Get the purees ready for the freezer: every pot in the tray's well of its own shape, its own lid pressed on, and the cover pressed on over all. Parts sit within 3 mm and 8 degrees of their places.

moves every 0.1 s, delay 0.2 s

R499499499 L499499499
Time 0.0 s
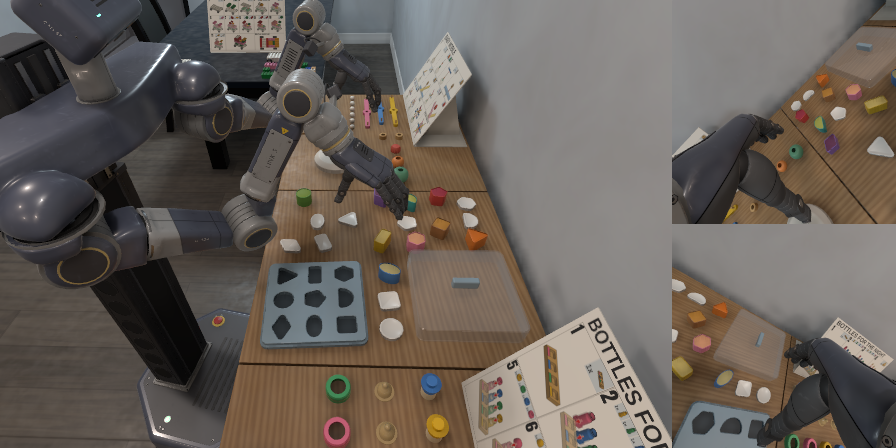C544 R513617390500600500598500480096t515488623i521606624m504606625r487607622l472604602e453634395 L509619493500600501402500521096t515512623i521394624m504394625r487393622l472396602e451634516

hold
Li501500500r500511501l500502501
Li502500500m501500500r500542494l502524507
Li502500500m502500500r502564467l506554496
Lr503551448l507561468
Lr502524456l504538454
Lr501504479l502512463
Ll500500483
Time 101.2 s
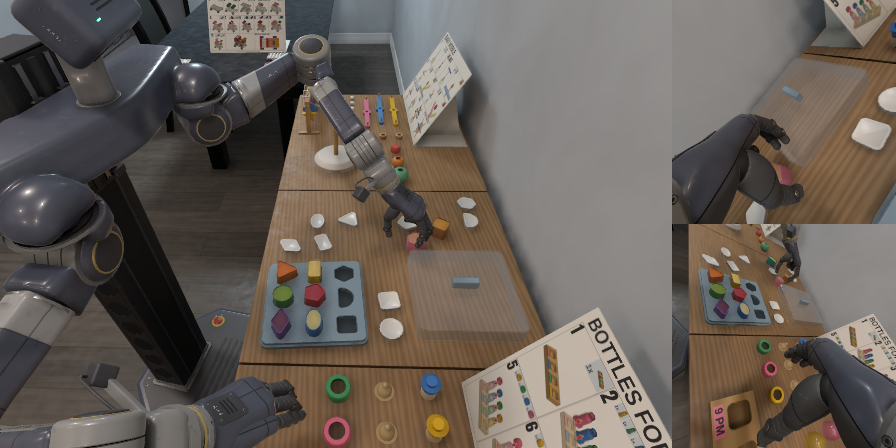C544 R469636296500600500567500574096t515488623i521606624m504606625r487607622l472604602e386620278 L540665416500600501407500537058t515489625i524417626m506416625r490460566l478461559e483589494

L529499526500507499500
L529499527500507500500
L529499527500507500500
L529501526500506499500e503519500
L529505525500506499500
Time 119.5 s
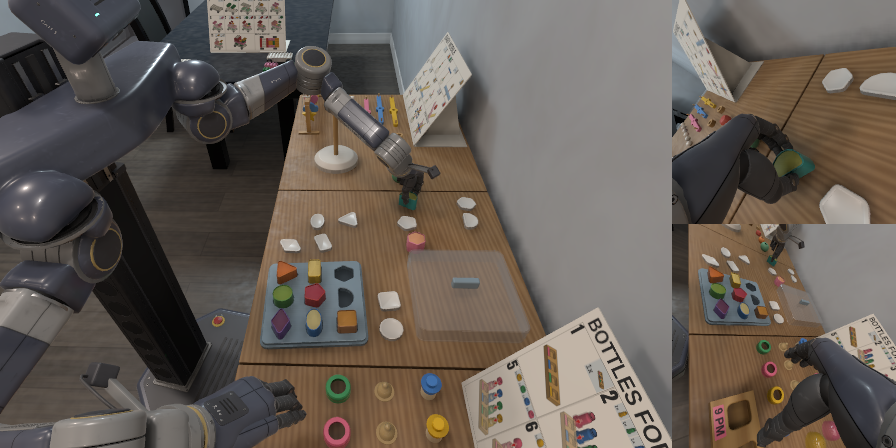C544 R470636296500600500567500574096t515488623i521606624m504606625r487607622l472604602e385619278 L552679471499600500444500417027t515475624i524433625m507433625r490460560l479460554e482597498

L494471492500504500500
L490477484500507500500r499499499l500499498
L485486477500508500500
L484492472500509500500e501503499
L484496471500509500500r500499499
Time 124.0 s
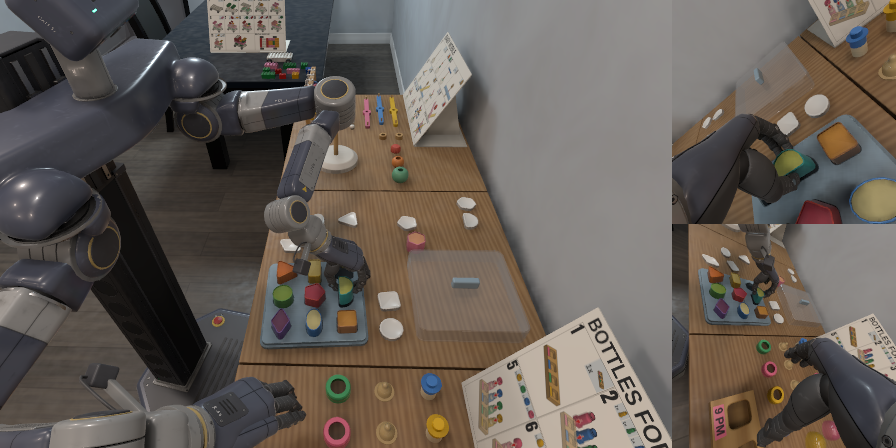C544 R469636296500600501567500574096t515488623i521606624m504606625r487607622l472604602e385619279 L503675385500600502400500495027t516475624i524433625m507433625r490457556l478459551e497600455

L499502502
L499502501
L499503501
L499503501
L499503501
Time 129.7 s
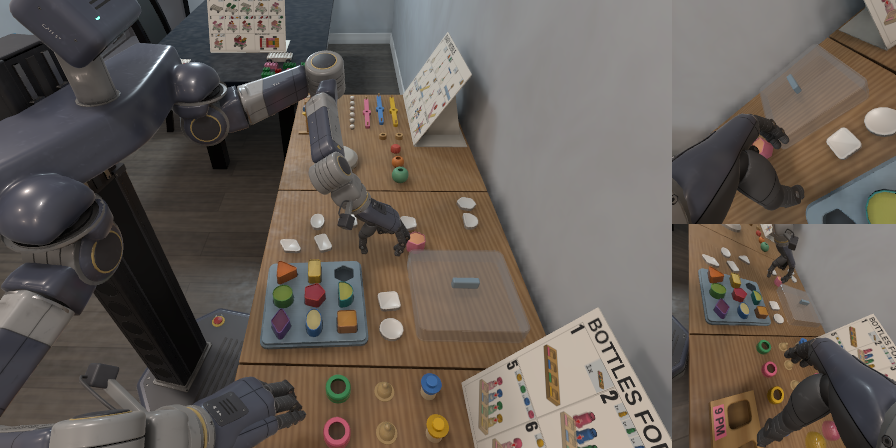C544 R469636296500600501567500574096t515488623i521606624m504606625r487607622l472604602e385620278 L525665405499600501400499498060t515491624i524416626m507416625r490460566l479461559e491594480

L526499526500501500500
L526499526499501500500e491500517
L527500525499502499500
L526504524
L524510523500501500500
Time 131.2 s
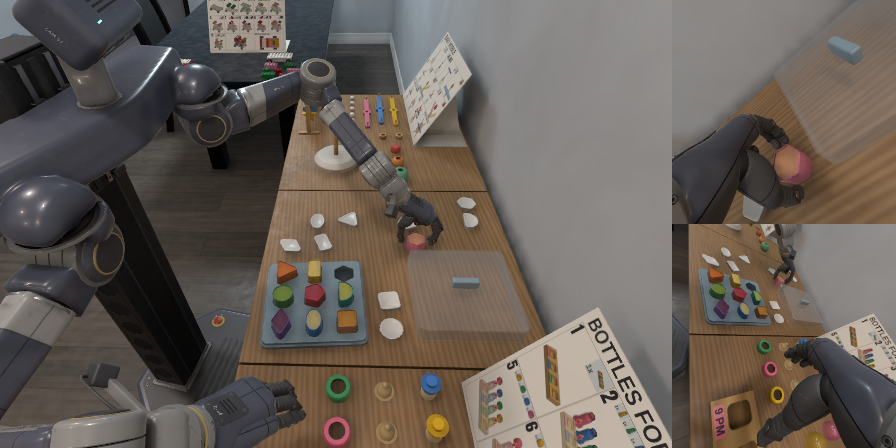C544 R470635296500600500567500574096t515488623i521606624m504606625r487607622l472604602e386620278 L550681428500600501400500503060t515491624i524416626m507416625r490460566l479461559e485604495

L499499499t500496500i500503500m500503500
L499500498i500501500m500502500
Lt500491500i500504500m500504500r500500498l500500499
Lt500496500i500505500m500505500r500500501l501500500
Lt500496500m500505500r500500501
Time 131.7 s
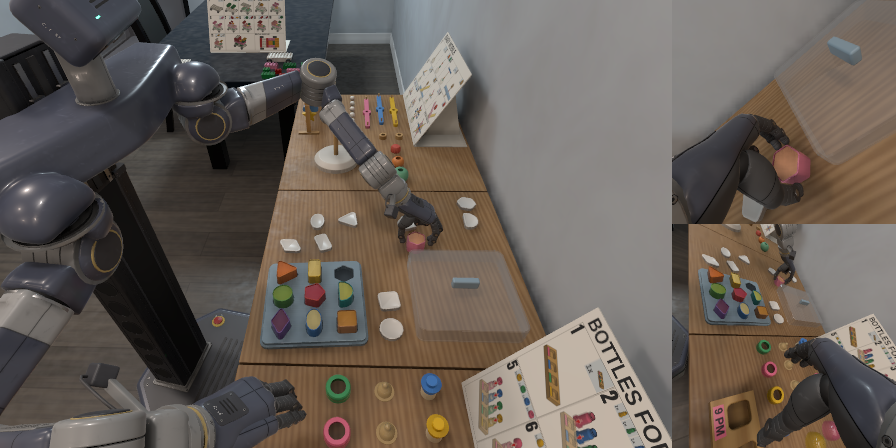C544 R469636296500600501567500574096t515488623i521606624m504606625r487607622l472604602e385619278 L550682428500600501400500503054t515486624i524418626m507418625r490460566l479461559e485603494

Lt500497500i500505500m500505500r500500501l500500501
Lt500497500i500505500m500505500
Lt500496500i500505500m500505500
Lt500501500i500506500m500501500
Lt500494499i500502499m500502499r500500499l500500499
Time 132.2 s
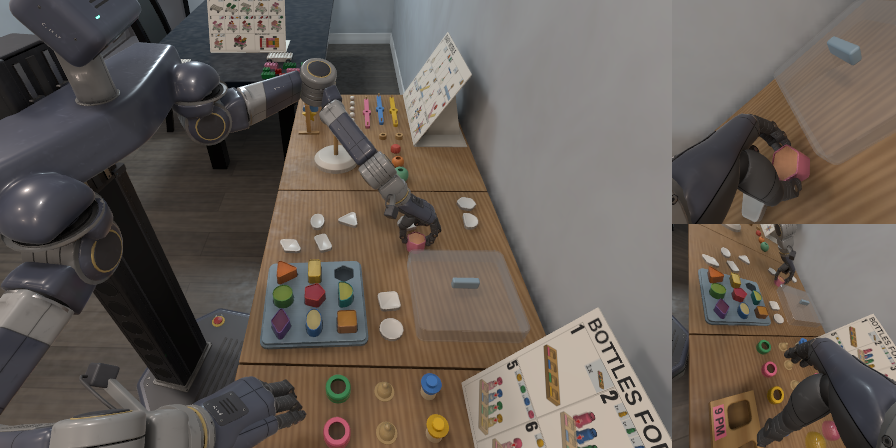C544 R469636296500600500567500574096t515488623i521606624m504606625r487607622l472604602e385619278 L550682428500600501400500503043t515482625i524425626m507425625r490460566l479461560e485603494

Lt501487498i500505499m499505499r500500497l501500497
Lt501480496i499506498m499508498
Lt501482497i499508499r500500497l501499497
Lt501482496i499510498m500509497r500500497l501500497
Lr500500497
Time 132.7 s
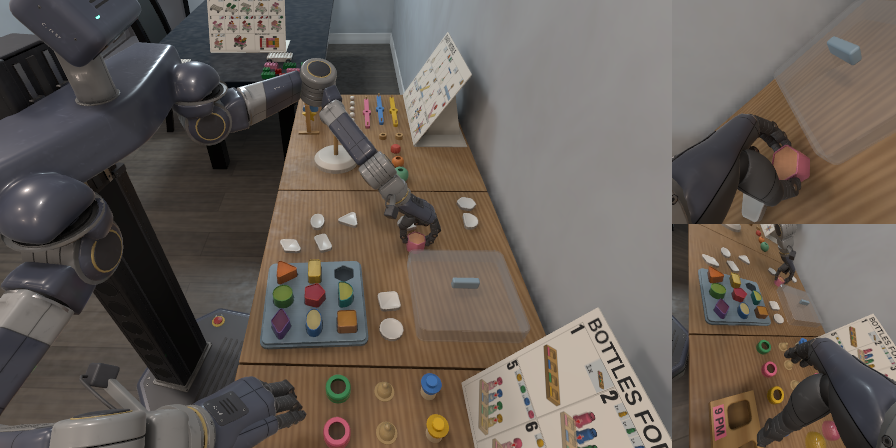C544 R469636296500600500567500574096t515488623i521606624m504606625r487607622l472604602e385619278 L550682428500600501400500503040t515480624i524426625m506426625r490460563l479461557e485603494

Lr500500497l500500498
L499498500
L499495500r500499497l500500498
L499491500
L499485501l500499498
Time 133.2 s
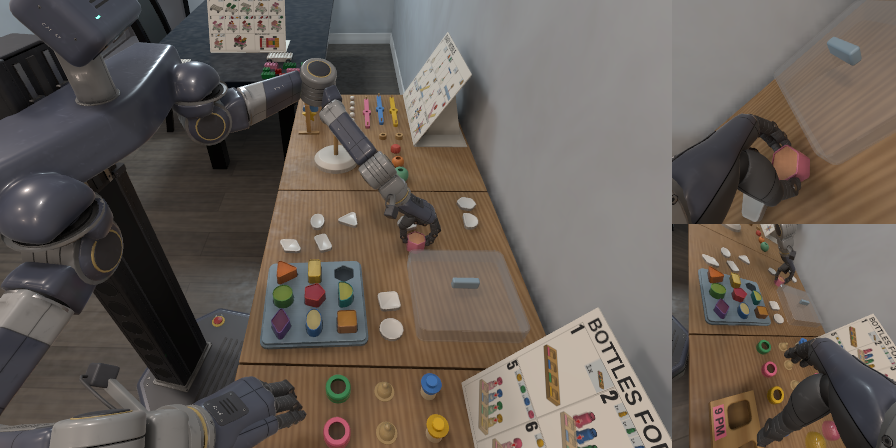C544 R469636296500600500567500574096t515488623i521606624m504606625r487607622l472604602e385619278 L550681428500600501400500503040t515481624i524426625m506426625r490460560l479461554e485603494

L499479501
L496473499m500509498r499499499
L491471496
L482477492500499500500l500499499
L474487488r500499499e500489498
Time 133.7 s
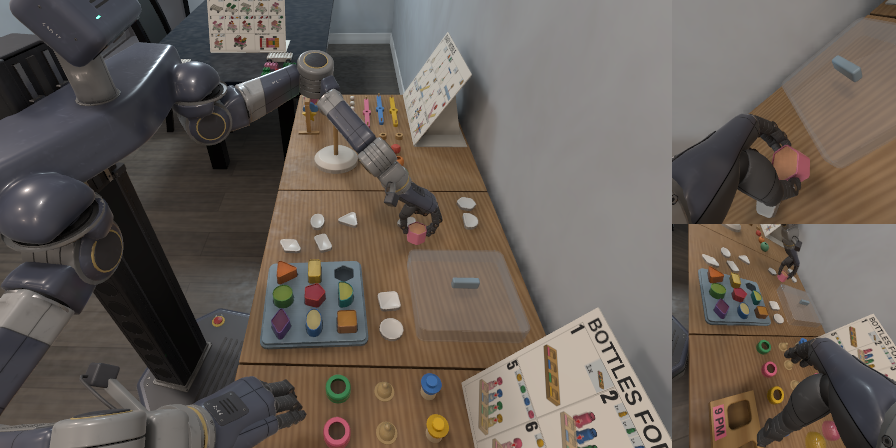C544 R470636296500600500567500574096t515488623i521606624m504606625r487607622l472604602e385619278 L549671427500600501400500503040t515481624i524426625m507426625r490459557l479460552e484599495

L470494486500499500500
L470498486500499500500
L469500485
L469500485500499501500e506498490
L469500486500498501500
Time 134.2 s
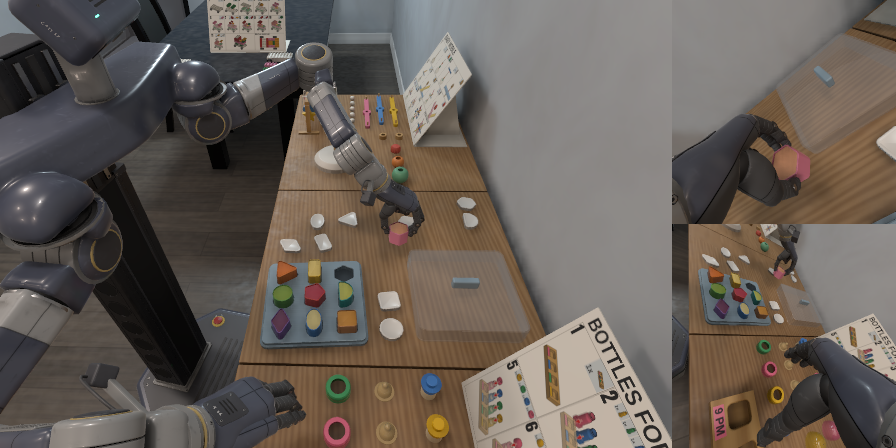C544 R469636296500600501567500574096t515488623i521606624m504606625r487607622l472604602e385619278 L533666419500600501400500501040t515481624i524426625m507426625r490458556l478459551e484594494

L468500486500498500500
L468500485e508500485
L470499485500499500500
L470499485
L469501485500499501500e509502479
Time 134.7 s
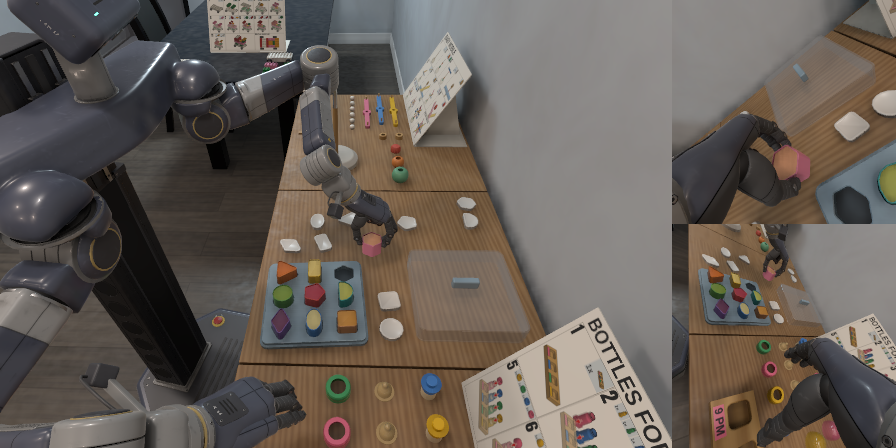C544 R469636296500600500567500574096t515488623i521606624m504606625r487607622l472604602e385619278 L518666411500600501400500498040t515481624i524426625m507426625r490458556l478459551e488594489

L471507487
L476512490500499500500
L485516494
L493517499
L497513501e502506496
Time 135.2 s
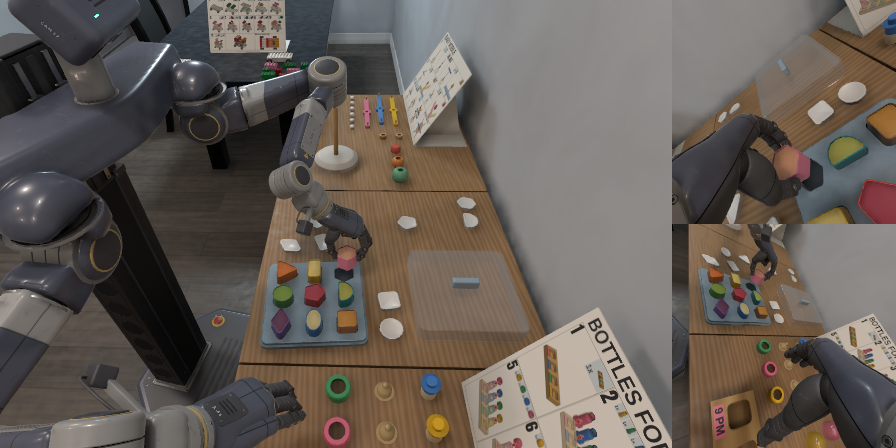C544 R469636296500600501567500574096t515488623i521606624m504606625r487607622l472604602e385619278 L503669403500600501400500496040t515481624i524426625m507426625r490458556l478459551e493596478

Re502501500 L499508501
hold
hold
hold
hold
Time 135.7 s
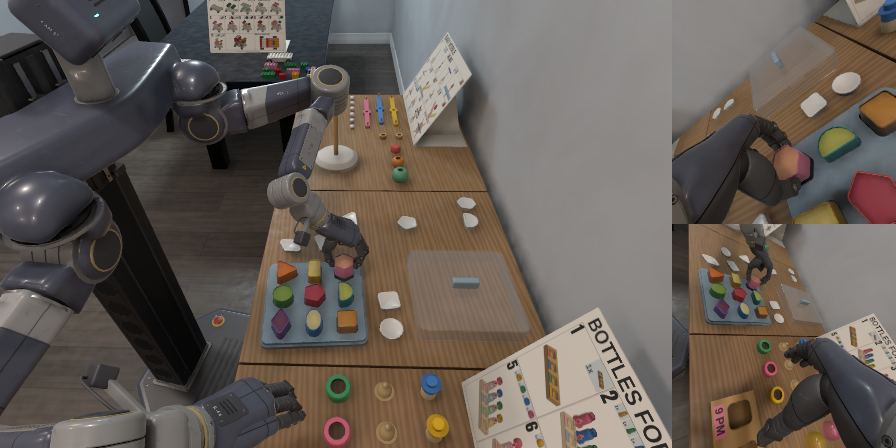C544 R469636296500600501567500574096t515488623i521606624m504606625r487607622l472604602e385620278 L502675403500600501400500496040t515481624i524426625m507426625r490458556l478459551e494601475

L499500501
L499501501
L499502501501500500500
L499502501501499500500
L499502500
L499502500
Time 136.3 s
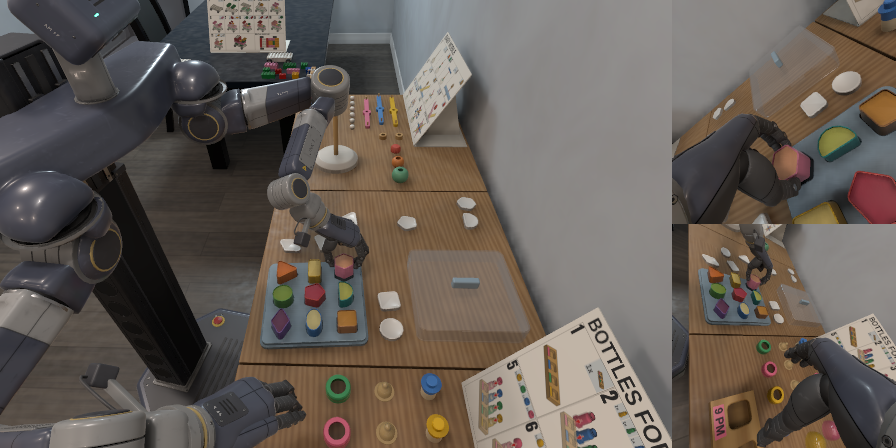C544 R469636296500600501567500574096t515488623i521606624m504606625r487607622l472604602e385620278 L502675403500600502400500496040t515481624i524426625m507426625r490458556l478459551e494601475

L499503501
L499503501e501499497
Re501500499 L499503501
L499504501500500499500e500501497
L499503501
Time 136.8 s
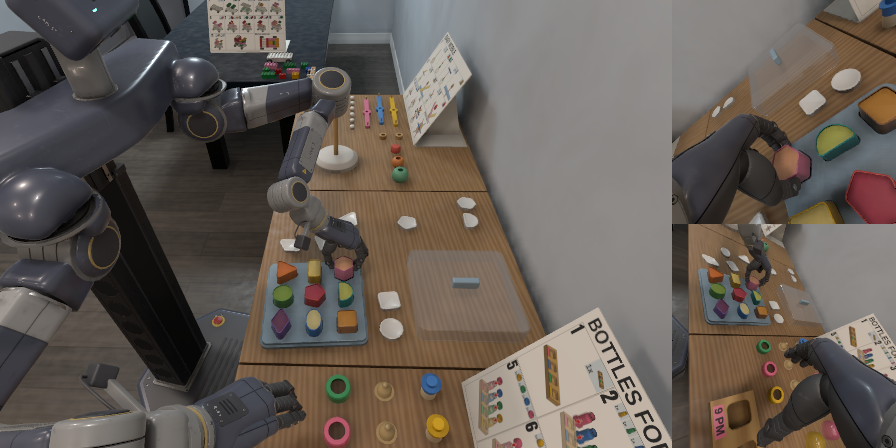C544 R470635296500600500567500574096t515488623i521606624m504606625r487607622l472604602e385619279 L502677403500600502400500495040t515481624i524426625m507426625r490458556l478459551e494601474

L500501500
L499502501
L499503501
L500503501
L500502501
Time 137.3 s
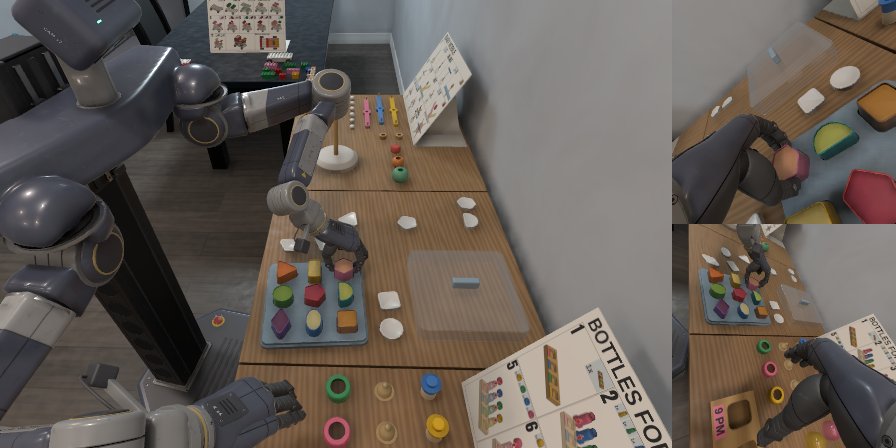C544 R469636296500600500567500574096t515488623i521606624m504606625r487607622l472604602e386620278 L502679403500600502400501495040t515481624i524426625m507426625r490458556l478459551e494602473

L499501501
L499501502t502482496r500499499
L500501502
L500501501
hold
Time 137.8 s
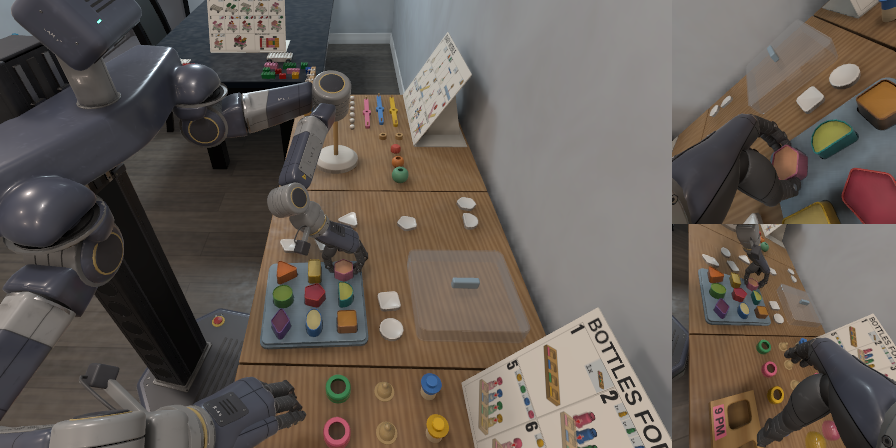C544 R469636296500600501567500574096t515488623i521606624m504606625r487607622l472604602e386620278 L502680403500600502400500495040t516481624i524426625m507426625r490457556l478459551e495603473

hold
L500501502
hold
L499502501
hold
L500499501
hold
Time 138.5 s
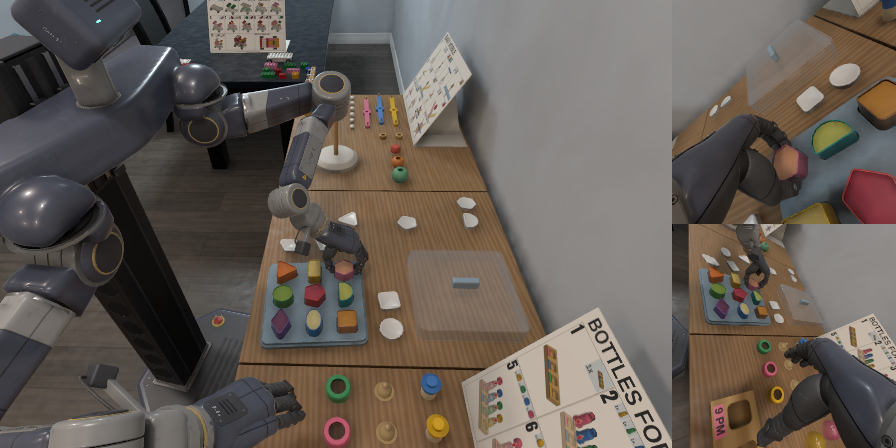C544 R469636296500600501567500574096t515488623i521606624m504606625r487607622l472604602e386620278 L502681403501600502400501495040t516481624i524426625m507426625r490457556l478459551e495603473

L499500501
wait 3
Lt501485497i499508499m499508498
Lt500494499i500503500m500503499
Lt500501500i500499500m500499500
Lt500502500i500498500m500498500
Lt500503500i500497500m500497500
Lt500504500i500496500m500496500
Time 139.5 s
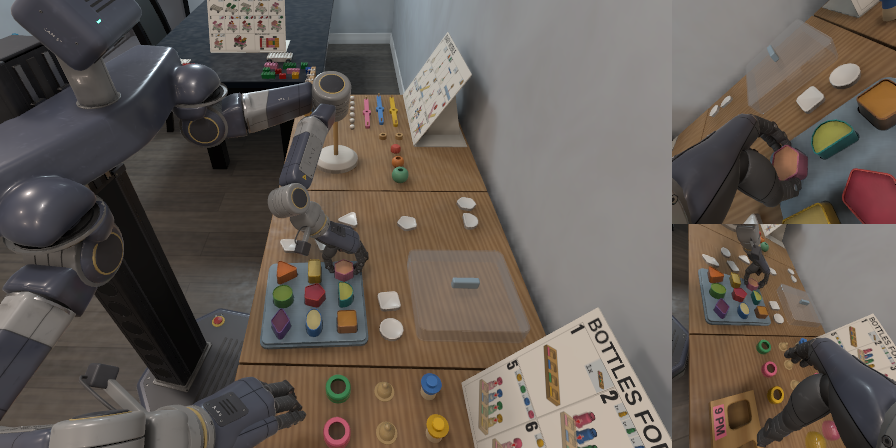C544 R469636296500600501567500574096t515488623i521606624m504606625r487607622l472604602e386620278 L502680403500600502400500495042t516482624i524425625m507425625r490457556l478459551e495603473

hold
Lt500502500r500501502l501502502
Lm500499500r500502506l500502505
Lr500501505l500501504
Lt499500500r500501503l500501503
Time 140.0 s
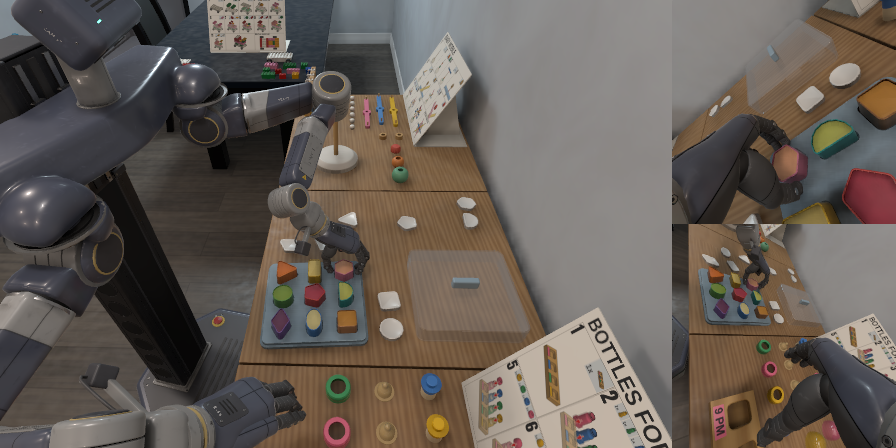C544 R469636296500600501567500574096t515488623i521606624m504606625r487607622l472604602e386620278 L502681403500600502400500495051t516486624i524421625m507421625r490458558l479460553e495603473

Lr500502504l500500502
hold
Ll501500502
L499496501r500500502
L499492501l500500502
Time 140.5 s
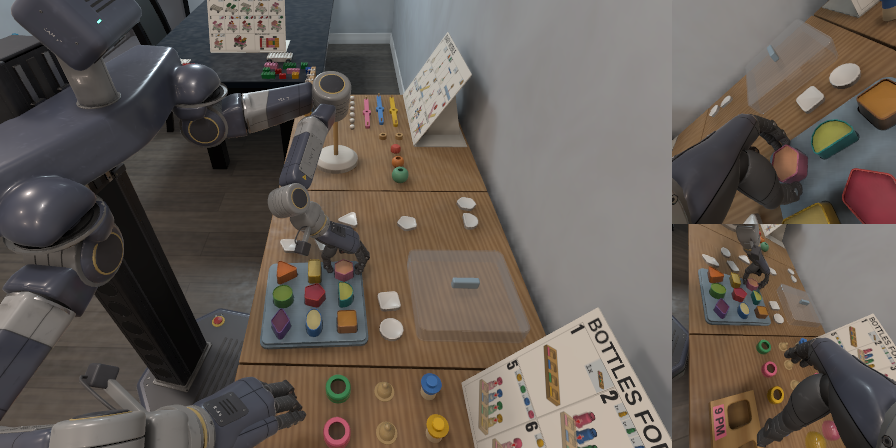C544 R469636296500600501567500574096t515488623i521606624m504606625r487607622l472604602e386620278 L502681403500600502400500495051t515486624i524421625m507420625r490461564l478461557e495603473

L500485501r500499501l500500502e499489501
L501479500t500502500i500497500m500498500r500499501
L508478494t500505500i500494500m500494500
L517480487500499501500t500505500
L524486482500498501500e503493488
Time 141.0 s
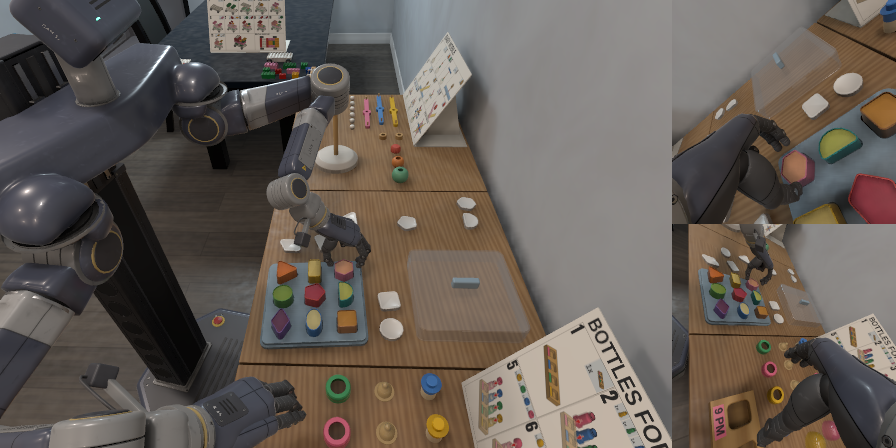C544 R469636296500600501567500574096t515488623i521606624m504606625r487607622l472604602e386620278 L503673402500600502400501495053t515487624i524419625m507419625r490460566l479461559e494599474

L527493480499498500500
L528498479499498499500
L528500479499498499500e503504480
L528503479499498500500
L527507481499498500500
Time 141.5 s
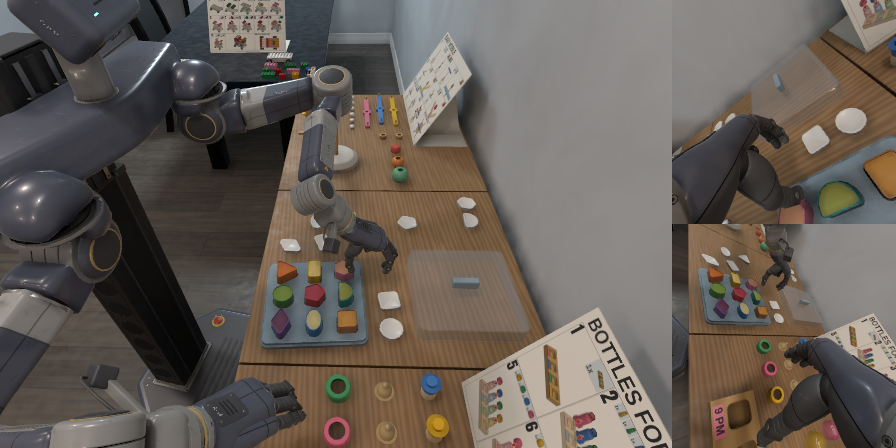C544 R469636296500600500567500574096t515488623i521606624m504606625r487607622l472604602e385620278 L518668392500600502400500492061t515491624i524415625m507415625r490460566l479461559e496598468

L519516487
L510526494e502514488
L504527499
L501523501
L499517501
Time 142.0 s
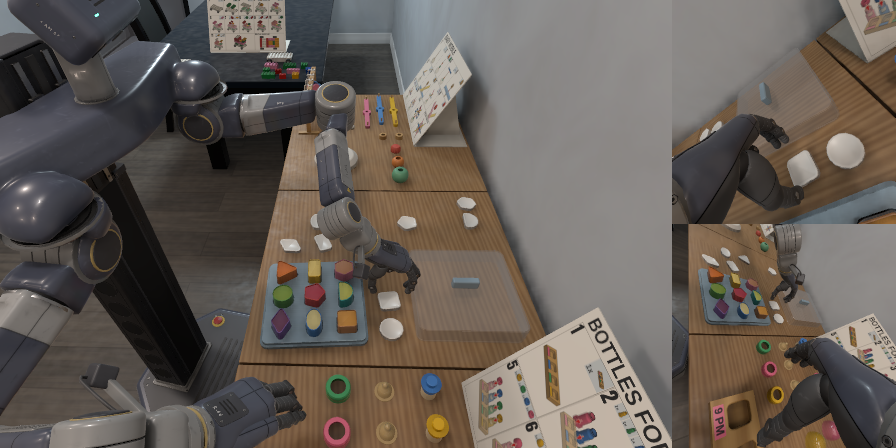C544 R470635296500600500567500574096t515488623i521606624m504606625r487607622l472604602e385619279 L529679384499600501401499490062t515491624i524415625m507415625r490460566l479461559e497604458

L500511500
L500505501
L499501502500499500500
L499500502m500498500
Lm500499500
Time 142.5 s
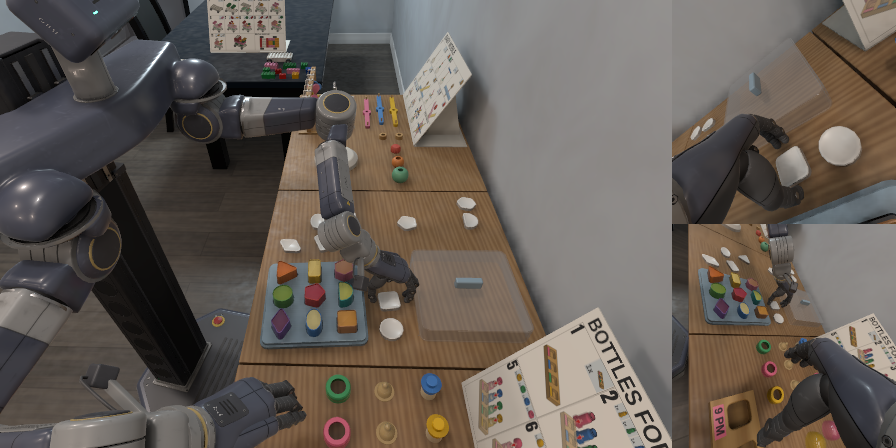C544 R470636296500600501567500574096t515488623i521606624m504606625r487607622l472604602e385619279 L529684384500600501401500490061t515491624i524415625m507415625r490460566l479461559e497608457

Lt500496500i500503500m500502500
L499500501t500494500i500505500m500505500
Li500505500
L498501501t500499500i500501500m500501500
L498502501t501494500i500503500m500503500r500500499l500500499
L499502501t500499500i500501500m500501500r499500500l501500500
